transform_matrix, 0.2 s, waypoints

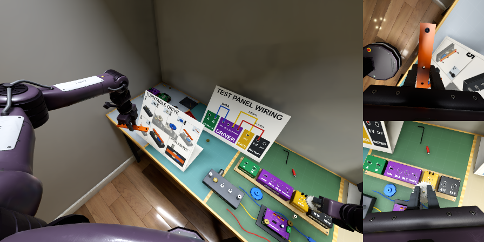R 368 -461 182, 51 -7 -86, -14 -99 0, 14. L 560 373 184, 0 0 -100, 100 -1 0, 25. Base. Camera 133 15 780, 65 14 -75, 20 -98 0
right matrix: 0.850 -0.142 0.507 0.368 -0.122 -0.990 -0.072 -0.461 0.512 0.000 -0.859 0.182; gripper: 0.014
left matrix: 0.005 1.000 0.000 0.560 1.000 -0.005 -0.001 0.373 -0.001 0.000 -1.000 0.184; gripper: 0.025
base: 0.000 0.000 0.000

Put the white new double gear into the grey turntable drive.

right matrix: 0.845 -0.142 0.515 0.368 -0.122 -0.990 -0.072 -0.461 0.520 -0.002 -0.854 0.182; gripper: 0.000
left matrix: 0.006 1.000 0.003 0.560 1.000 -0.006 0.000 0.372 0.001 0.003 -1.000 0.184; gripper: 0.000
base: -0.005 -0.004 -0.008
